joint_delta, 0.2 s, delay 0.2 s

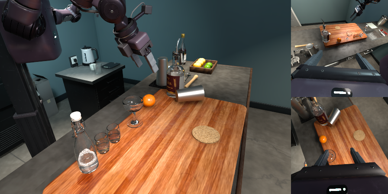R joints 148 13 122 99 59 28 -39, 476 -495 312, 45 21 -87, 41 -91 0, 71. L joints 81 68 -42 127 -66 29 -81, 417 87 447, 23 -78 -58, -94 -33 7, 110. Torso joints 882. Camera 327 -1044 495, 22 86 -47, 96 -27 -4

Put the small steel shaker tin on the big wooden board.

R469416535571462445512512 L500500500500500500499500
